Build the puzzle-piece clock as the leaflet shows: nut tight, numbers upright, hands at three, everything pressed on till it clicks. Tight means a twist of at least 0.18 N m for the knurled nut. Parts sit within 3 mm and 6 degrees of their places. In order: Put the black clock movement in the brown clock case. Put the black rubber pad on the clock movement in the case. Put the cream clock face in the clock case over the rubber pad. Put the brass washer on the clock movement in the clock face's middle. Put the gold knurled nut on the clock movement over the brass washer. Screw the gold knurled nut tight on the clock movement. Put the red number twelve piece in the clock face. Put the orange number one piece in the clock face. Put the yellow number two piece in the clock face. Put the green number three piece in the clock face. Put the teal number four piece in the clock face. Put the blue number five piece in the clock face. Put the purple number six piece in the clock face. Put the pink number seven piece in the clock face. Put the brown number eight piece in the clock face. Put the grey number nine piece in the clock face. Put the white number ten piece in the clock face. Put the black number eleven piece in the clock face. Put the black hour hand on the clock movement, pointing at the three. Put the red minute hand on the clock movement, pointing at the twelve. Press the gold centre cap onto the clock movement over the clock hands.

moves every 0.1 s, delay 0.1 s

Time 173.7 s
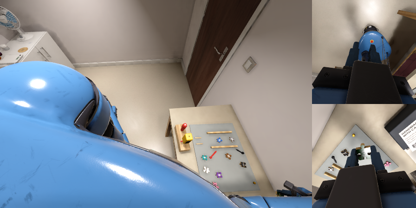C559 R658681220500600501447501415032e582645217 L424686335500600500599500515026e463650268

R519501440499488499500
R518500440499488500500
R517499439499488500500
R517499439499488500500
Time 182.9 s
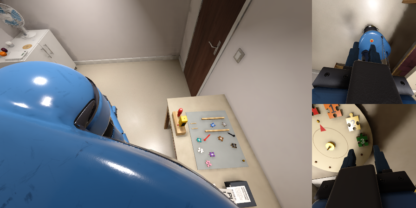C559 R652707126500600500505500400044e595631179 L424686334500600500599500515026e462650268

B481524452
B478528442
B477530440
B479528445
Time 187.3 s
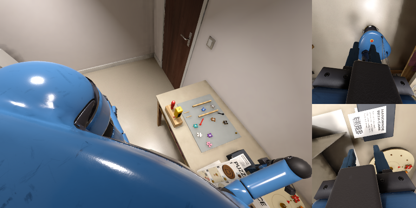C559 R640685257500600499592500539044e571648224 L424686335500600500599500515026e463650268

R467499548501476500500
R466499548501476501500
R466499550501475501500
R466500551501475500500
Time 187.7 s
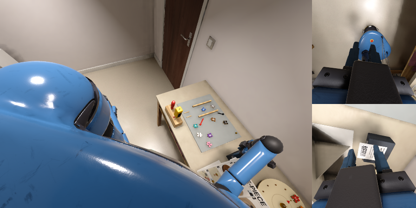C559 R625685278500600499571500571044e567648227 L424686335500600500599500515026e463650268

R467500550501476500500
R467499548500476501500
R467499549500475501500
R466501550501475501500
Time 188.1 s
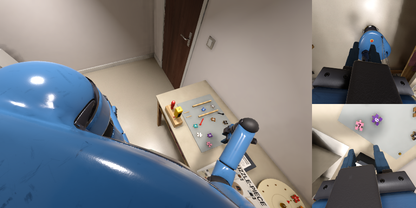C559 R610685300500600499539501592044e567647235 L424686335500600500599500515026e463650268

R466501550501476500500
R467500549501476500500
R469500546501477501500
R473503541501480501500
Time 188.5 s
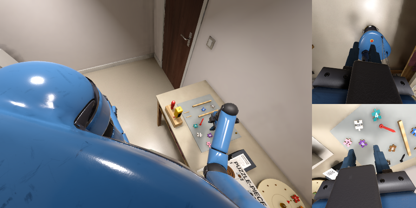C559 R595685322500600499502501600044e566643247 L424686335500600500599500515026e463650268

R481512530501486500500
R488523519500491500500
R494535510
R499544504501499500500
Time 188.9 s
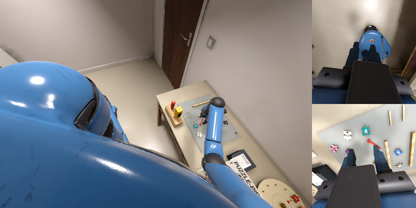C559 R587693333500600499482501598044e565640256 L424686334500600500599500515026e463650268

R501549501
R501549500
R501539500
R501525501
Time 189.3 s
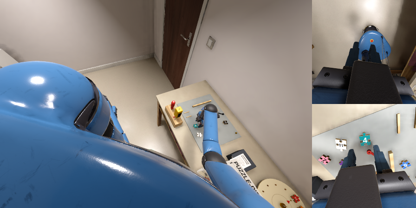C559 R586714333500600499482501598044e565639259 L424686335500600500599500515026e463650268

R501512501
hold
hold
hold
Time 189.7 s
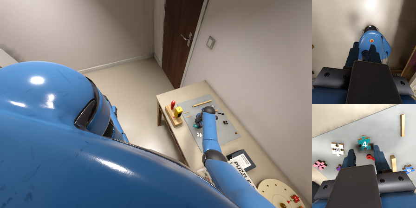C559 R587719334500600500482500598044e566637260 L424686335500600500599500515026e463650268

R498508500500502500500
R496515501500503500500
R497517501
R499516500
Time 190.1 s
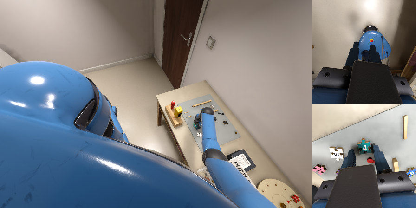C559 R586723334500600500485500599044e566637262 L424686335500600500599500515026e463650268

R500510500
R500504499501500500485
hold
R500500499500500500500
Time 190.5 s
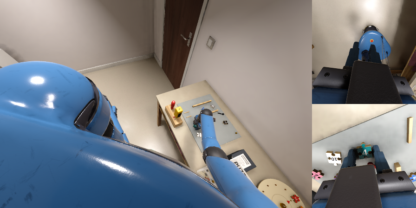C559 R586727334500600500485500599044e566635263 L424686334500600500599500515026e463650268

hold
hold
hold
hold
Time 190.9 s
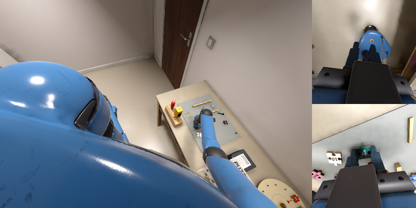C559 R586727334500600500485500599032e566635263 L424686335500600500599500515026e463650268

R499500500
hold
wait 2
R500493500
R500483500
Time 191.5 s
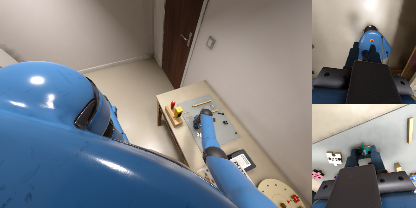C559 R585727334500600500485500599032e566635264 L424686335500600500599500515026e463650268

R500470499
R500458499
R500452500
R501450500
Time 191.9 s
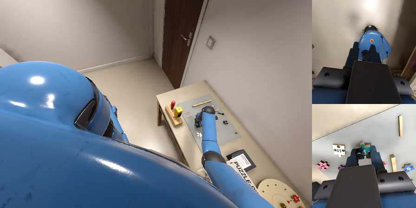C559 R585714334500600500485500599032e564639258 L424686335500600500599500515026e463650268

R502451499
R504455496499502500500
R509464488499506501500
R516474480499511501500
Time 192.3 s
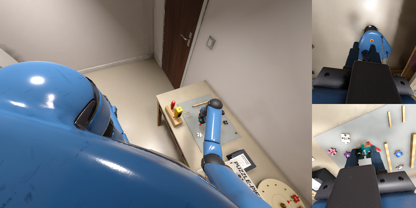C559 R586693333501600500486500599032e564640256 L424686335500600500599500515026e463650268

R525484469500516500500
R533492460500520500500
R536499457499523500500
R536501457499524500500
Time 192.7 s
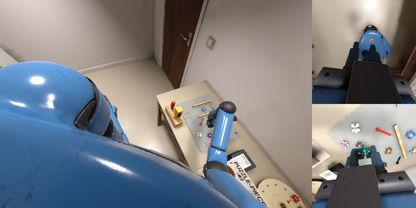C559 R597685320500600501509499600032e566643248 L424686334500600500599500515026e463650268

R536502457499523500500
R535502457500524500500
R532500455500524500500
R529499453499524500500
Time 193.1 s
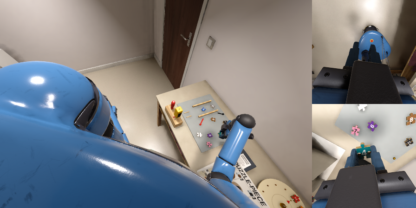C559 R612686301500600501544500590032e568646237 L424686335500600500599500515026e463650268

R526499451499524499500
R522500449499524499500
R520501448499524500500
R519501448499524500500
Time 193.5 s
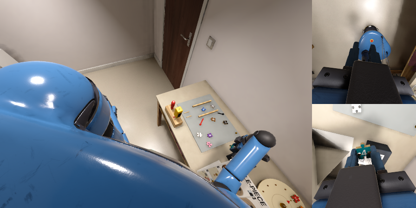C559 R623685280500600500574500568032e566648228 L424686335500600500599500515026e463650268

R518500448499524500500
R518499447499524500500
R520499447500524499500
R520501447499524499500
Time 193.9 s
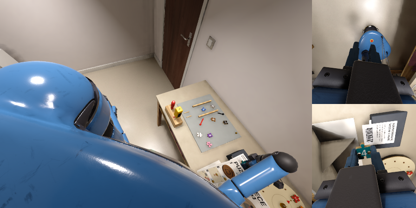C559 R632685256499600500593500536032e564649221 L424686335500600500599500515026e463650268

R519501447499524500500
R518501447499524500500
R519501448499524500500
R520500449499524500500
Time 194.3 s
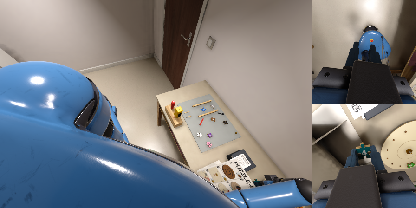C559 R640685233500600501600500500032e565649218 L424686335500600500599500515026e463650268

R520500447499524500500
R519500445499524500500
R519500445499524499500
R520500446499524499500
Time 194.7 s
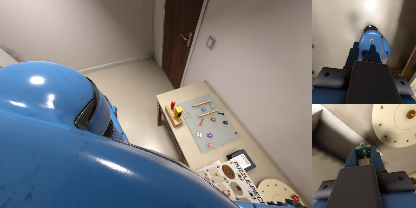C559 R648686209499600501593501464032e571648214 L424686335500600500599500515026e463650268

R520499447499524500500
R520498448499524500500
R520499448500524500500
R520500447500524500500
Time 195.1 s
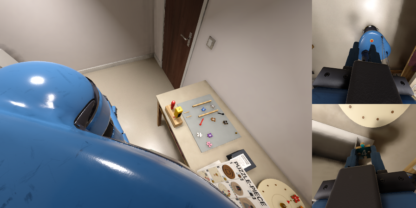C559 R656685186500600500574500432032e582645207 L424686335500600500599500515026e463650268

R520501448499524500500
R519501452499523500500
R516504461499518499500
R512510471499513499500
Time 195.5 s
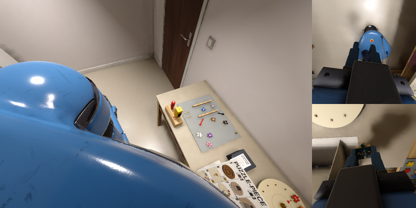C559 R665686163499600501544501410032e593638197 L424686335500600500599500515026e463650268

R506523484499507500500
R503536494499503500500
R501544499
R500543500
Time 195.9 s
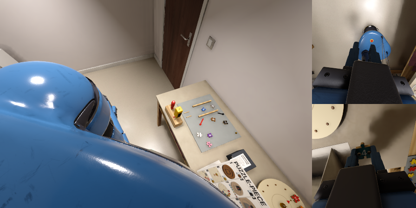C559 R668696155499600500532500405032e597635192 L424686335500600500599500515026e463650268

R500534500
R501521500
R500509500
R500502501
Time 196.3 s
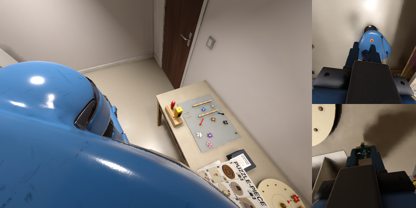C559 R668711155499600500532500405032e599633191 L424686335500600500599500515026e462650268

hold
hold
hold
B505500500
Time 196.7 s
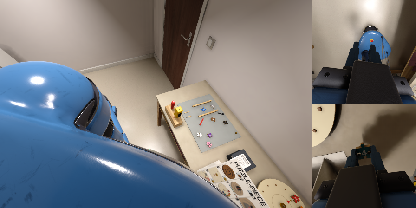C559 R668712155500600500532500405032e599633191 L424686335500600500599500515026e463650268

B513500500
B522499500
B528499500
B533499500
